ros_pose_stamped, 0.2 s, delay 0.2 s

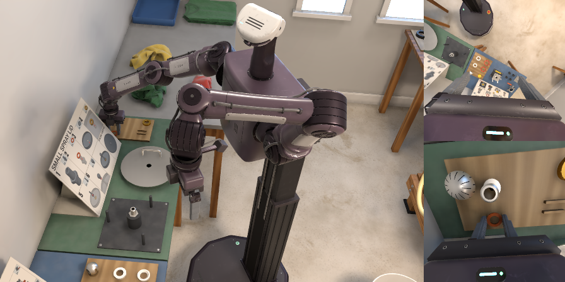R 436 -608 24, 0 0 -100, -91 42 0, 34. L 402 315 608, 0 0 -100, 0 100 0, 110. Base. Camera 639 974 1476, -30 -66 -69, -93 36 5
right_pose: {position: {x: 0.4363, y: -0.6084, z: 0.0239}, orientation: {x: 0.540, y: -0.841, z: 0.000, w: 0.000}}
right_gripper: {position: 0.0343}
left_pose: {position: {x: 0.4017, y: 0.3145, z: 0.6084}, orientation: {x: 0.000, y: 1.000, z: -0.001, w: 0.000}}
left_gripper: {position: 0.1100}
base: {forward: 0.0000, left: 0.0000, turn_left: 0.000}

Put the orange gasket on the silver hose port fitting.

right_pose: {position: {x: 0.4362, y: -0.6085, z: 0.0239}, orientation: {x: 0.540, y: -0.841, z: -0.001, w: 0.000}}
right_gripper: {position: 0.0281}
left_pose: {position: {x: 0.4020, y: 0.3141, z: 0.6084}, orientation: {x: 0.000, y: 1.000, z: -0.001, w: 0.001}}
base: {forward: -0.0002, left: -0.0001, turn_left: 0.000}
